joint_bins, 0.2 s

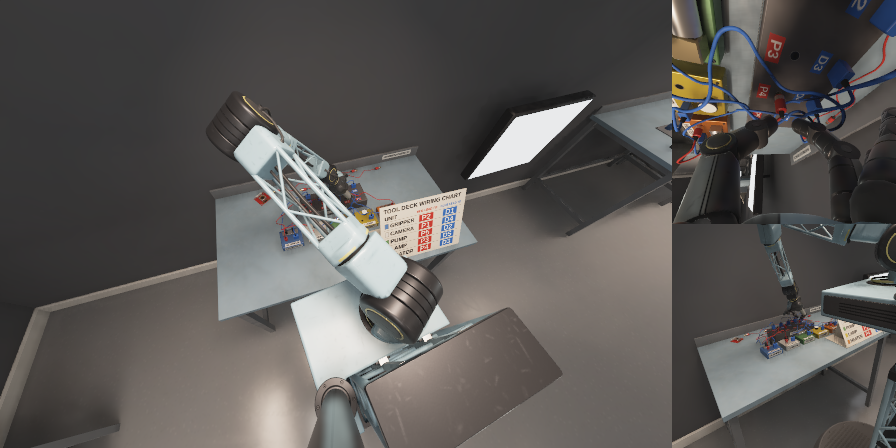R joints -27 64 -39 112 60 5 -58, 698 -180 974, 20 -48 -85, 97 18 13, 18, tips 0 -20 175, 30 123 158, 0 21 177, -30 125 157. Torso joints 748. Camera 4 175 1885, 49 -21 -85, -40 -92 0

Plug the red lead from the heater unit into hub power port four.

116 142 107 119 124 159 143 33 128 128 128 128 128 128 128 128 128 128 128 128 128
